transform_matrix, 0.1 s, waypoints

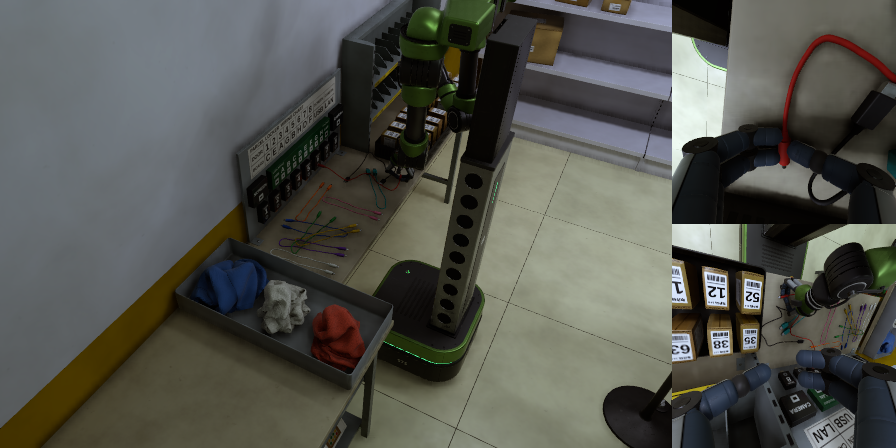R 301 -323 314, 10 46 -88, -24 87 43, 24, tips 0 -21 129, 12 20 131, -12 20 131. L 253 -172 -2, -1 -13 -99, 98 20 -3, 4, tips 0 11 126, 12 -10 128, -12 -10 130. Base. Camera -429 1687 1490, 35 -66 -67, -88 -48 1
right matrix: -0.966 -0.240 0.098 0.301 -0.169 0.870 0.462 -0.323 -0.196 0.430 -0.881 0.314; gripper: 0.024; thumb: 0.000 -0.021 0.129; index: 0.012 0.020 0.131; middle: -0.012 0.020 0.131
left matrix: -0.206 0.979 -0.008 0.253 0.971 0.203 -0.126 -0.172 -0.121 -0.034 -0.992 -0.002; gripper: 0.004; thumb: 0.000 0.011 0.126; index: 0.012 -0.010 0.128; middle: -0.012 -0.010 0.130
base: 0.000 0.000 0.000

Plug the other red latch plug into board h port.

right matrix: -0.967 -0.234 0.101 0.301 -0.162 0.870 0.465 -0.322 -0.197 0.433 -0.880 0.314; gripper: 0.025; thumb: 0.000 -0.021 0.130
left matrix: -0.198 0.980 -0.013 0.254 0.973 0.194 -0.125 -0.172 -0.120 -0.038 -0.992 -0.001; gripper: 0.000; thumb: 0.000 0.003 0.122; index: 0.012 -0.004 0.126; middle: -0.012 -0.002 0.126
base: 0.000 -0.001 0.000
